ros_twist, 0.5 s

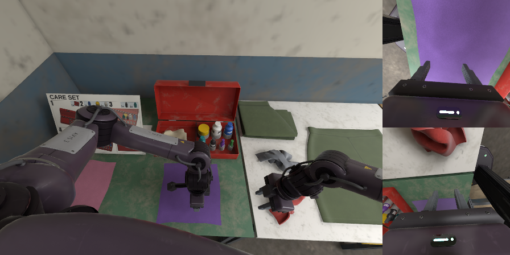R 366 -171 110, -7 26 -96, -97 -26 0, 40. L 321 59 54, 1 -1 -100, 96 27 0, 80. Base. Head 17 52. Camera 128 21 759, 59 18 -79, 30 -96 0

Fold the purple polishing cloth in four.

right_twist: {linear: {x: -0.077, y: 0.106, z: -0.045}, angular: {x: -0.22, y: -0.06, z: 0.00}}
right_gripper: {position: 0.043}
left_twist: {linear: {x: -0.091, y: 0.098, z: 0.017}, angular: {x: -0.01, y: -0.01, z: 0.00}}
left_gripper: {position: 0.057}
cmd_vel: {linear: {x: 0.000, y: 0.000}, angular: {z: 0.000}}
head: {pan: 0.00, tilt: 0.00}
